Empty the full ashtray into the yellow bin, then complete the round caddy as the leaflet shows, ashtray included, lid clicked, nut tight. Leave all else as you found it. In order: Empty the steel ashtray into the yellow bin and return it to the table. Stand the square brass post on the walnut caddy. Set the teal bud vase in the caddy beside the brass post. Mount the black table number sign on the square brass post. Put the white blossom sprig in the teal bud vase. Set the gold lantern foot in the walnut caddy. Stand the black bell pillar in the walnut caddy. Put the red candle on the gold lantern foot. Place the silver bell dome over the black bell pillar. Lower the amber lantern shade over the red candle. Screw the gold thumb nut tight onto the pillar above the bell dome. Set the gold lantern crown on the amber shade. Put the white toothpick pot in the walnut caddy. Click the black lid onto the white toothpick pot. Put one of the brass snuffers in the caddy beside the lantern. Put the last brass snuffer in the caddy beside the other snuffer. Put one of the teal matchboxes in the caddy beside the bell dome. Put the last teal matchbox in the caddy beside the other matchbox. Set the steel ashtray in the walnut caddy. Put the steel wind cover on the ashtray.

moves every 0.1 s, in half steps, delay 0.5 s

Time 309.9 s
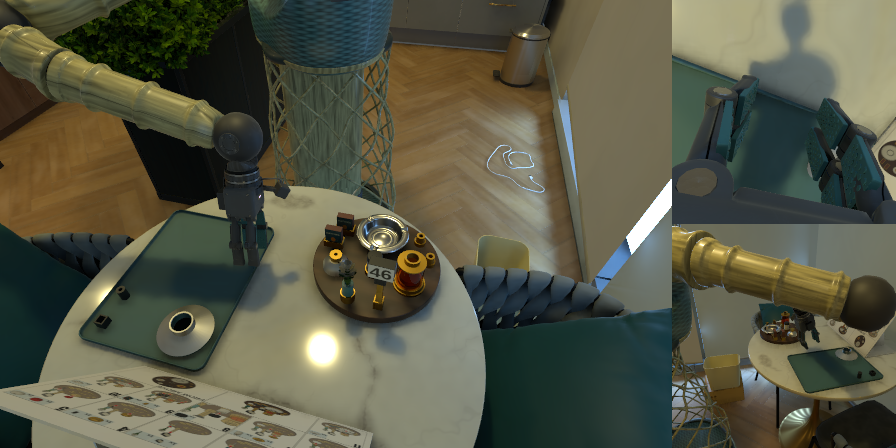C546 R449653377497596472493472404056e344563437

R446504431516502499500e516504483
R453502441514502499500
R466500457510500499500
R478500472506500501500
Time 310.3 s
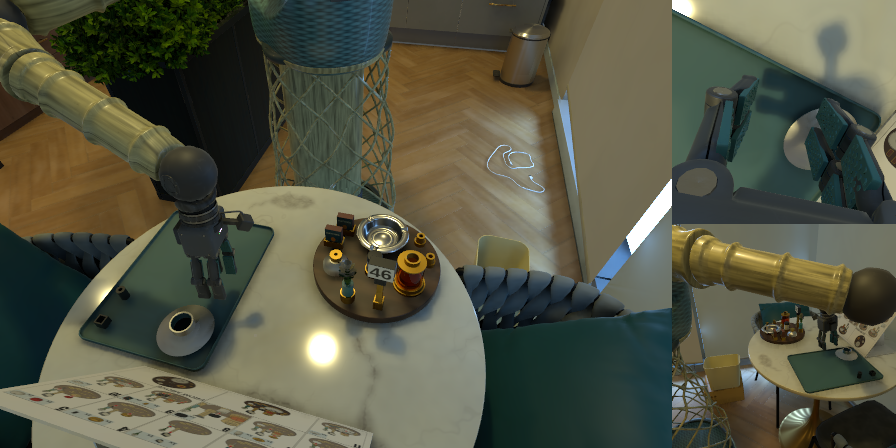C546 R435654359499599488491488401056e344560436

R491500487
R498498496
hold
R500498502500500500500
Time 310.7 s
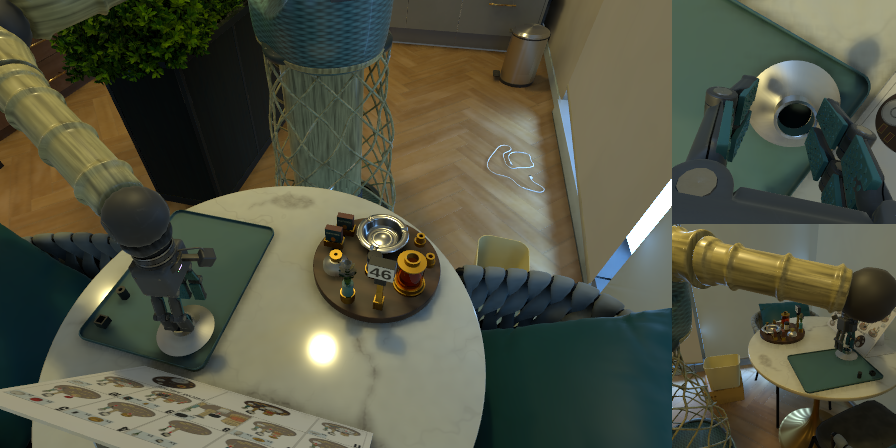C546 R424655346500600499491499400056e348560432

hold
R502502500
R502512502
R500522502
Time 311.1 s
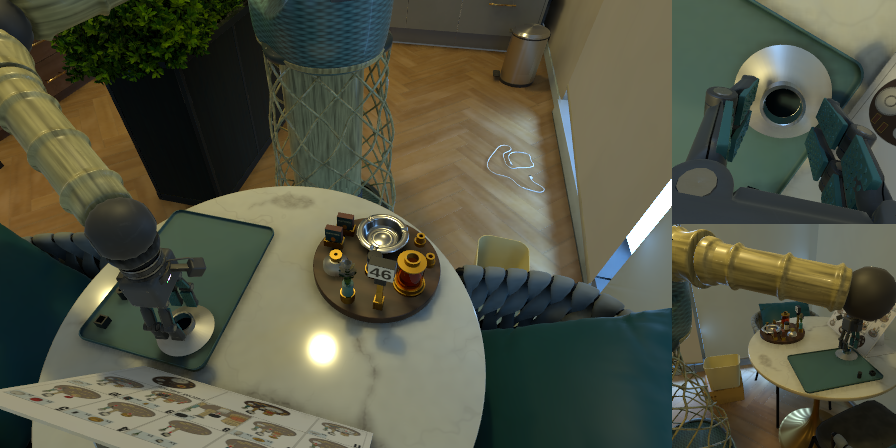C546 R423655345500600500491500400056e348560431

R500526502500500498500
R502524502
R502514502
hold
